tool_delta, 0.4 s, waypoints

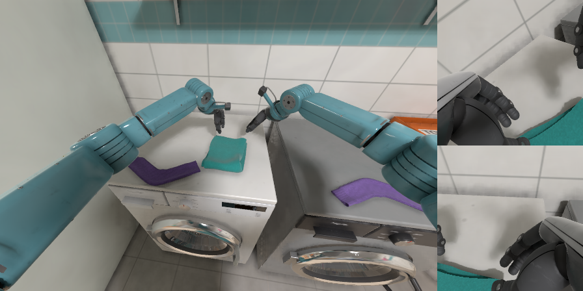R 128 335 506, -62 78 3, 37 25 90, 19, tips 15 30 124, 21 64 125, 4 64 125. L 8 354 538, 17 99 -3, -20 0 -98, 26, tips 15 -26 124, 21 -67 125, 4 -67 125. Base. Head 9 40. Camera 428, 0 65 76, 100 0 0

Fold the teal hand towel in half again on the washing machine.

R500500500500500500499t500500500i500500500m500501500 L500497472508500501499t499501500i500500500m500500500 B500500500 E500500
